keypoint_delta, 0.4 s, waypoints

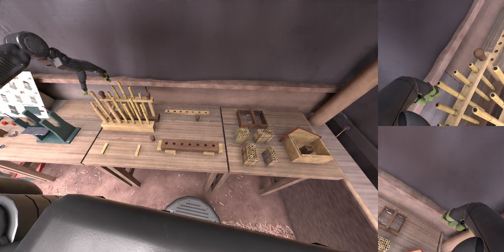R 461 41 270, 0 100 1, 17 -1 98, 96, tips 15 -12 123, 21 106 124, 4 106 125, -13 107 122, -28 104 102. L -427 347 508, -6 100 4, -53 0 -85, 96, tips 15 12 123, 21 -106 124, 4 -106 125, -13 -107 122, -28 -104 102. Base. Head 10 52. Camera 672, 0 79 61, 100 0 0

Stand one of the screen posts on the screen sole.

R500501500500499500500499500 L496504497501500500501499500 B500500500
